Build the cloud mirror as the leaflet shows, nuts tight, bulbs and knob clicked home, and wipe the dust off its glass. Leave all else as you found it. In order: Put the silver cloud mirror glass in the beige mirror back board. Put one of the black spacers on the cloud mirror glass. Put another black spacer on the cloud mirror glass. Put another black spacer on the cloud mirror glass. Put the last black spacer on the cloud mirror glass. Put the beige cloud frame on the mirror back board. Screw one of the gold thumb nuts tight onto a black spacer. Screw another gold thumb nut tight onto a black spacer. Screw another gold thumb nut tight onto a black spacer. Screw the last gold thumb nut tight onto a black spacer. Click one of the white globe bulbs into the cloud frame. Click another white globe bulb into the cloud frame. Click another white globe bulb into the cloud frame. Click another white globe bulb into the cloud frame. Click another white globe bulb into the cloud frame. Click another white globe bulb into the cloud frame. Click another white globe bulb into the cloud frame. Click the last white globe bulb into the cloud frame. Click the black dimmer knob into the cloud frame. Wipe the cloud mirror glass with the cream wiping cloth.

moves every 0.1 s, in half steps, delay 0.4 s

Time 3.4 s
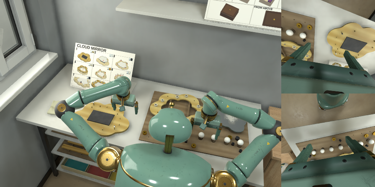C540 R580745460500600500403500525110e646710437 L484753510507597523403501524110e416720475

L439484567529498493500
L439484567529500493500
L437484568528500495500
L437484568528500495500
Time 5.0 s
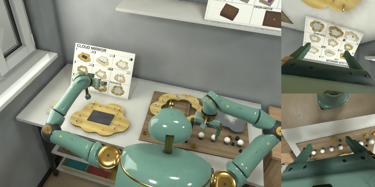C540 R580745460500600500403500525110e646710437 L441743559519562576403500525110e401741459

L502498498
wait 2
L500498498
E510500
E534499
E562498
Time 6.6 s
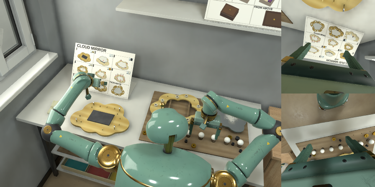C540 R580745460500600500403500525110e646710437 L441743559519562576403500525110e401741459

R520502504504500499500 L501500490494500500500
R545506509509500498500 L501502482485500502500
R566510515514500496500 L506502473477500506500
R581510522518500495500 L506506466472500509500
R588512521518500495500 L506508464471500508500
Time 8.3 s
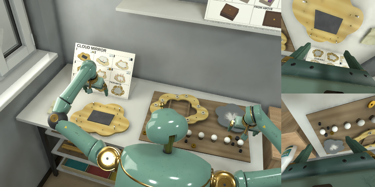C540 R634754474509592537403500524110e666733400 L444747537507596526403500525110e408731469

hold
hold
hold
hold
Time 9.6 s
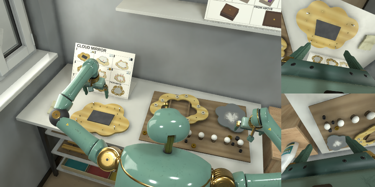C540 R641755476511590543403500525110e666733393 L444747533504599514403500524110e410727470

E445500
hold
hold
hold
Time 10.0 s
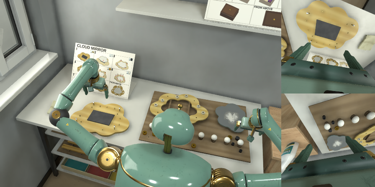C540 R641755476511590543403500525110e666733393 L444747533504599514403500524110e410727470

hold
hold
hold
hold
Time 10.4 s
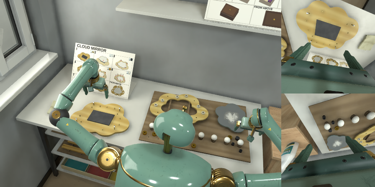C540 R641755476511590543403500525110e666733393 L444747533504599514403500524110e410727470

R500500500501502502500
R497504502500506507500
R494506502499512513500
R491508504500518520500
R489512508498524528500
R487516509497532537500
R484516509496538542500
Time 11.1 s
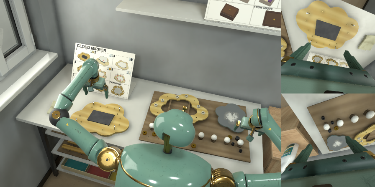C540 R641756476509590542404496528110e666733393 L444747533504599514403500524110e410727470

R484514512495544548500
R482514513493550555500
R482516516488556558500
R484512519484562563500
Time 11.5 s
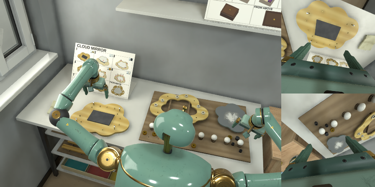C540 R638759478496592540416475548110e666734394 L444747533504599514403500524110e410727470

R487508519479568567500e504524499
R491506521474572570500
R496502525471572575500
R502498526466572576500
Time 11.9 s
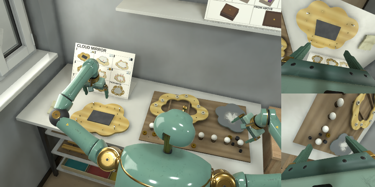C540 R634762482474588539457453577110e667737394 L444747533504599514403500524110e410727470

R509498526463574576500
R516496528462574577500
R524494530460572578500
R533494528457568578500
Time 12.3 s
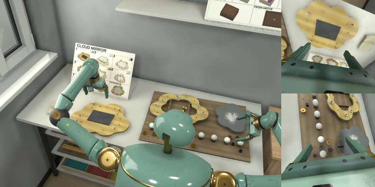C540 R632763487450575543529468590110e667741394 L444747533504599514403500524110e410728470

R539496526459564576500
R543496526461560573500
R548498522464554570500
R550498521468548565500
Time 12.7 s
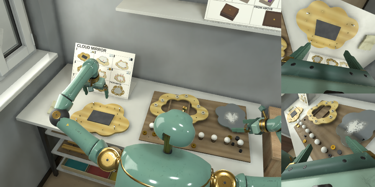C540 R637762494438556554576526560110e667744393 L444747533504599514403500524110e410727470

R549500516471544558500
R544500513473538552500
R539502509478532545500
R535502507484526536500
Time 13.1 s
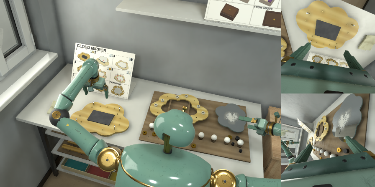C540 R647762499438539568562577513110e667746391 L444747533504599514403500524110e410727470

R528502504488520528500
R520500503492514520500
R510498500497508510500
hold
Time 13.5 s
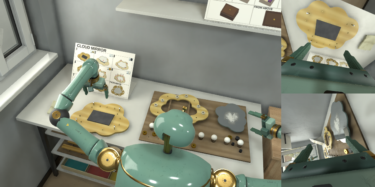C540 R656762503444530577528594483110e667747390 L444747533504599514403500524110e410727470

hold
hold
hold
hold
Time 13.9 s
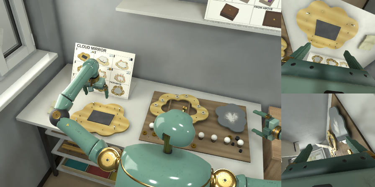C540 R660763503448527581514596477110e667748389 L444747533504599514403500524110e410727470

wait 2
R499504506
R501512514501500502500
R502522523504500502500
R503526528505500504500
R502528530505500504500
R502528530505500504500
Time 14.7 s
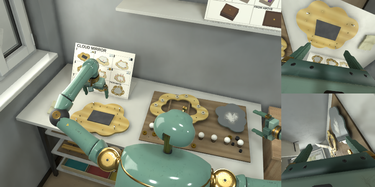C540 R660763504448527581515596477110e667748390 L444747533504599514403500524110e410727470

R497526530504500502500
R493524527503502500500
R491518521
R492512513
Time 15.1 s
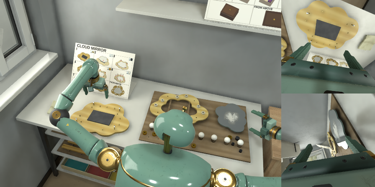C540 R660768510447523581513597480110e668748396 L444747533504599514403500524110e410727470

R495506506
R498500501
hold
hold
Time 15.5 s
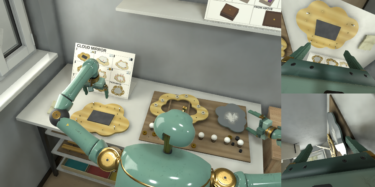C540 R659774516447521582512598482110e668749402 L444747533504599514403500524110e410727470

R500498503
R500500507
R499500513
R496500515
R493500517501500502500
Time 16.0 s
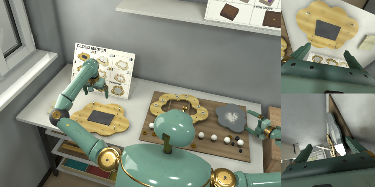C540 R659775517447521582511598482110e668749403 L444747533504599514403500524110e410727470

R491500514
R489500515500500500500
R489500515
R489502515
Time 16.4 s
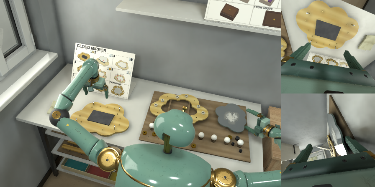C540 R658775520447521582511598482110e667749406 L444747533504599514403500524110e410727470

R491502514
R491500511
R491500511
L500500500
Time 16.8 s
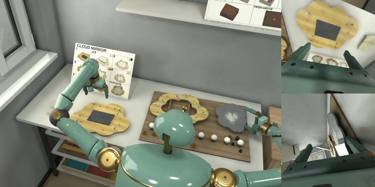C540 R656775523447521582511598482110e667749409 L444747533504599514403500524110e410727470

hold
hold
R497498500505500504500
R499496498509500506500
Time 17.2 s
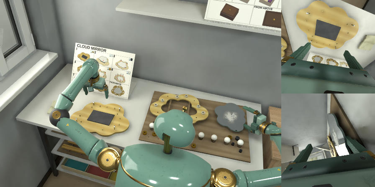C540 R655775525447522582512598482110e667749411 L444747533504599514403500524110e410727470

R502492496513500508500
R503490493515500511500
R504490492514500509500
R502492496509500506500
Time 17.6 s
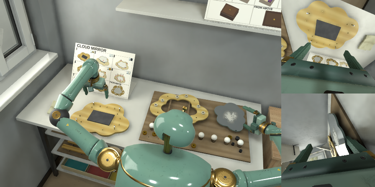C540 R655775525447519582510598484110e667749411 L444747533504599514403500524110e410727470

R495496506
R487498517
R484498522
R485498521
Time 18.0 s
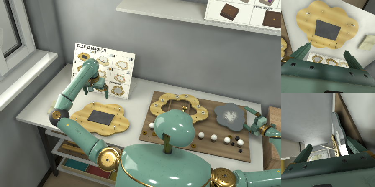C540 R655774524446508584504600493110e667752410 L444747533504599514403500524110e410727470

R492498513
hold
hold
hold
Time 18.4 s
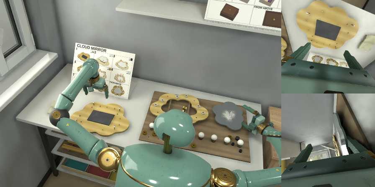C540 R653773528446507584504600494110e666753413 L444747533504599514403500524110e410727470

R500500497500500500486
hold
hold
hold
R499498498500500500485
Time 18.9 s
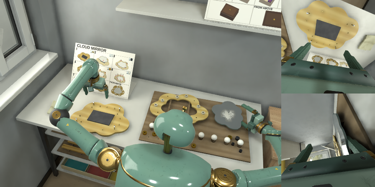C540 R652773529446507584504600494110e666753414 L444747533504599514403500524110e410727470

R499500498
R499502498499500498485
R499502498495500496500
R500502500494500495485
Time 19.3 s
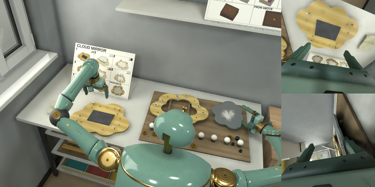C540 R652773529446507584504600494083e666753414 L444748533504599514403500524110e410727470

R500502500494500495500
R499504498492500496485e500486503
R499506498492500496500
R500504500492500496487
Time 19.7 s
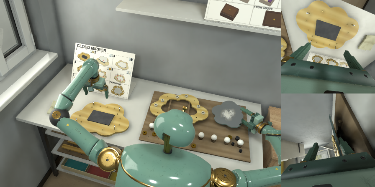C540 R652774529446510584506599491053e666752414 L444748533504599514403500524110e410727470

R500506500492500496500
R500506500494500495489
R499506498495500496500
R499506498496500498486
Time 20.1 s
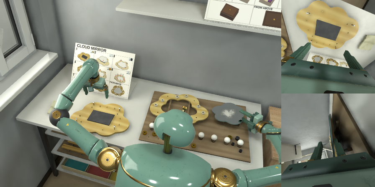C540 R652776529447518583509598485025e666749415 L444747533504599514403500524110e410727470

R499506498498500497500
R499502498499500498500
hold
hold
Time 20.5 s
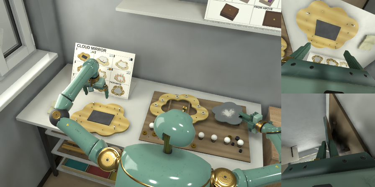C540 R652778529447523582512597481007e666749415 L444748533504599514403500524110e410727470

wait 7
R499484498 L516498495505504504497
R498470497 L536496491509510506493
R498456497 L553494489514514509500
R496448498 L563494489518518512495
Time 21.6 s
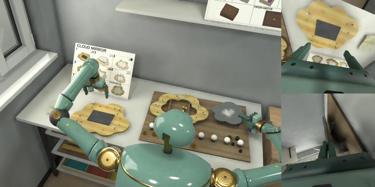C540 R652779529447525581513597479006e666748415 L444748533504599514403500524110e410727470

R493448500 L569494487518520512500
R490450500502500503500 L572494487518520512495
R484456502 L572492487520520510500
R478460504501498502500 L572492487521520512495
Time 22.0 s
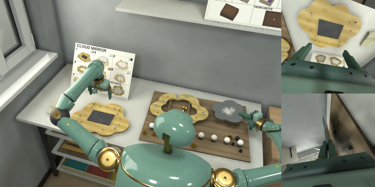C540 R652774529448525581514597479006e666746414 L452747532500598521405494530103e411727471

R471466504500496503500 L572492487521518512500
R465474506500494503500 L572494487518518512495
R457480506500494503500e497482512 L572492487518520512500
R451484508498494504500 L572492487520520510495
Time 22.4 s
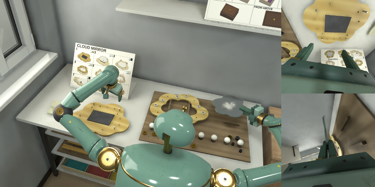C540 R650764530447524581513597479006e666743413 L467746529495593535412480542093e414724474

R450486509498494504500 L572492487520520510500
R450486509498494504500 L574490486521520512496
R451488508498494504500 L574492486519520513500
R450490509498494504500 L574492486518520512495
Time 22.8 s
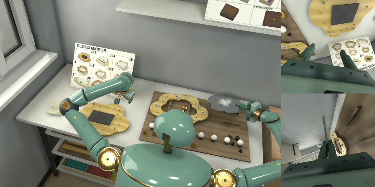C540 R642758531444525579513597478006e665739416 L483744527493586550421464550083e422719480

R448488510498494504500 L572492487520520510500
R450486509498494504500 L572490487520520510495
R449486507498494504500 L574490486520520510500
R449488507498496504500 L575492485521520512495
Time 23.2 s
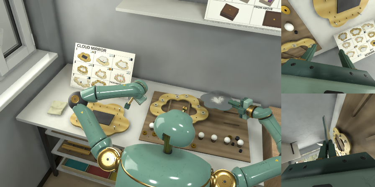C540 R632756534440526576512596476006e664737419 L500743524493577563433449554074e432714485

R450488509497496502500 L575494485519520513500
R450490509497494502500 L575496488519520513495e570494518
R451488508498494504500 L575498491520520510500
R450488506498494504500 L573500492520520510494
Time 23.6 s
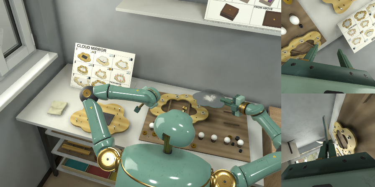C540 R620754536437527572511596474006e662734424 L516741522497566575446436555064e446708489

R449488507498494504500 L573504492521520512500
R448486510498494504500 L574504493521520512495
R450488509498494504500 L574504493521520512500
R451488508500494503500 L571504493518520512495e558526512
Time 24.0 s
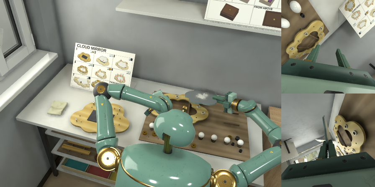C540 R609753539434528569510595471006e659731429 L533740519503554584461423551054e462706492

R453488507500494503500 L569504492518520512500
R459488508498496504500 L563504494517518510500
R467488506498498504500 L548504495515512507500
R475490503500498503500 L532502497511508505500
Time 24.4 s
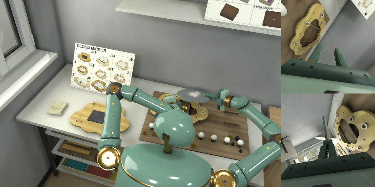C540 R598751541430529565510595469006e656729435 L550742518511542590476413543043e477707494

R487494499 L515500497505506504500
L503498498501504502503
hold
L499498498502500499495
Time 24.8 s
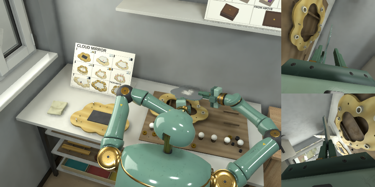C540 R589749543428529563510594468006e652727440 L563743517520532593487407535038e488712495

hold
hold
hold
hold
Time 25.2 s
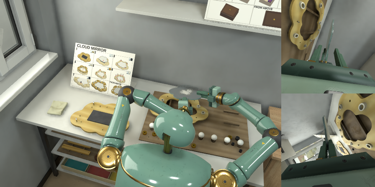C540 R588749544427529562510594468006e652727441 L565743517522530593490406533041e489713496

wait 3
L499500506500500500503
L502502516500500500494
L506504525
L508506531500500500495
L509508533
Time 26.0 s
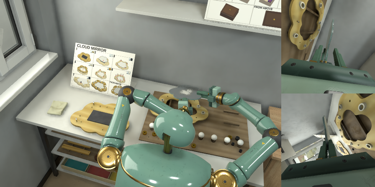C540 R588749544427529562510594468006e652727441 L565743517522529593490406532037e489713496

L507508534500500500496
L507506534
L508506531
L505506524
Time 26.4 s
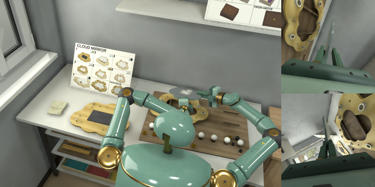C540 R588749544427529562510594468006e652727441 L567745524521530593490406533026e488719498

L503502515
L502500506
L500498500500502500503
hold
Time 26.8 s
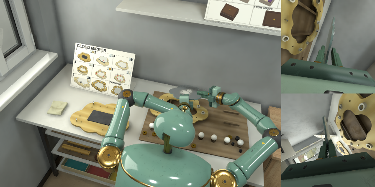C540 R588749544427529562510594468006e652727441 L569747531521530593490406533022e488723500

R499496498 L499498498500500500495
hold
hold
hold
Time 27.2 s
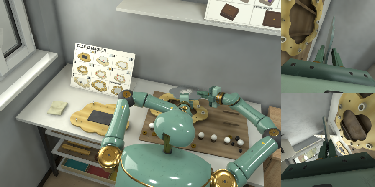C540 R588749544427529562510594468006e652727441 L569747532522530593490406533025e488723500

L499498496500500500480
hold
hold
hold
L499498498
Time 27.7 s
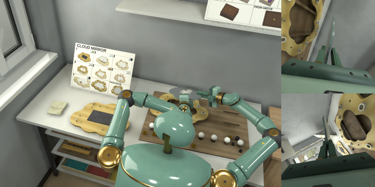C540 R588749544427529562510594468006e652727441 L569747533522530593490406533020e488723500

hold
hold
R499498498500500500514
R499498498500500500510
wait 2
R500498497500500500514
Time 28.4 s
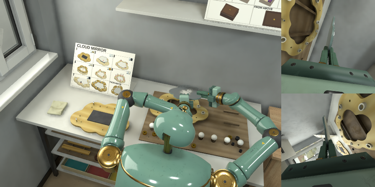C540 R588749544427529562509594467006e652727441 L569747532522530593490406533006e488723500

hold
hold
hold
R504496495502500499503
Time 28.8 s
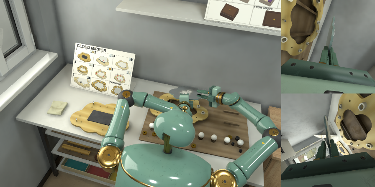C540 R588749544427529562510594467016e651727441 L569747532522531592490406534006e488723500

R512492486
R522488476500500500505
R532484469
R537482466500500500505
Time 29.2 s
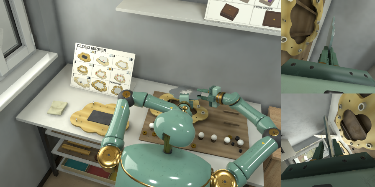C540 R588749544427529562510594467030e651726441 L569747532522531593490406534006e488723500

R539482465
R532484469
R522490479
R512494489
